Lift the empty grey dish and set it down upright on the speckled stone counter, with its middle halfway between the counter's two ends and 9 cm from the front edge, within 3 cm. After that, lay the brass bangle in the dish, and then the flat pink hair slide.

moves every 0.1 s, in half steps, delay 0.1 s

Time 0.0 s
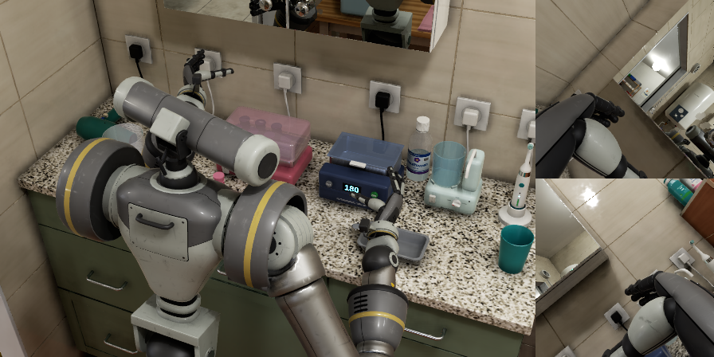C538 R546751562456492590587470540081t513490603i518589604m503589605r489590602l476588586e528780440 L459709626570498571571510430081t513510603i518411604m503411605r489410602l476412586e405781580

hold
R504506502494496497500t500503501i500497501m500496500r500496500l500497501
R511516506486490494500t500507501i500493501m500493500r500493500l500495503
R518526511479484492500t500510501i500490501m500490500r500490500l500493504
R521534514474482489500t500511500i500489500m500489500r500490500l500494503
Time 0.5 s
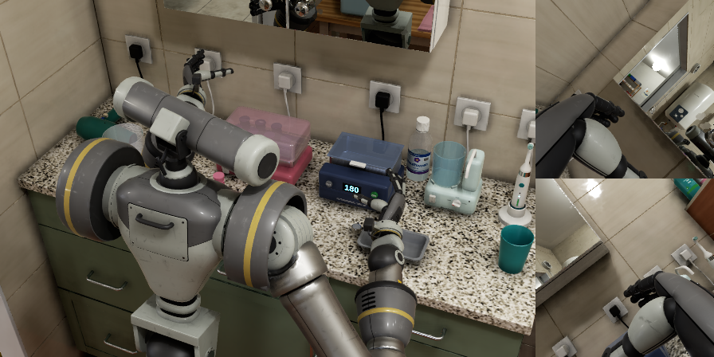C538 R548755563450502586582471549073t513496605i518582606m503583605r490583602l476583588e538771438 L459709626570498571571510430081t513510603i518411604m503411605r489410602l476412586e405781580

R522534515472480488500t500511500i500490500m500489500r500489500l501494503
R522534515472478488500t500511500i500490500m500489500r500489500l501493502
R522536515471480486500t500511500i500489500m500489500r500489500l500491502
R522536515469480487500t500511500i500489500m500489500r500489500l500490501
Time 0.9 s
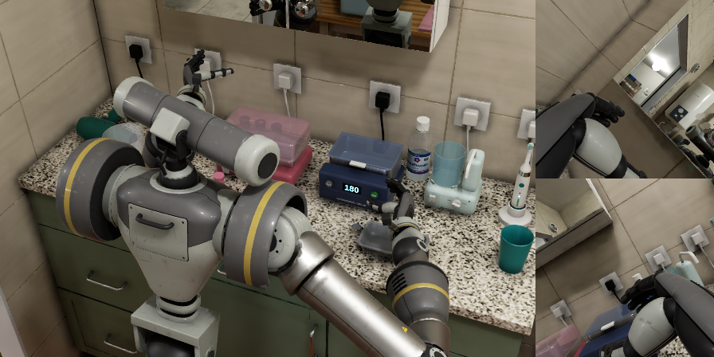C538 R552763566439525575570475566047t513509605i518569606m503569605r490569602l478572592e558750441 L459709626570498571571510430081t513510603i518411604m503411605r489410602l476412586e405781580

R521534516471480489500t500511500i500489500m500489500r500489500l499491499
R521534516472480488500t500504500i500498500m500499500r500494500l500492498
R515528513476482489500t501516497i500491498m500496499r500496500l500494499
R511518509485488492500t500499500i500498500m500497500l500503500
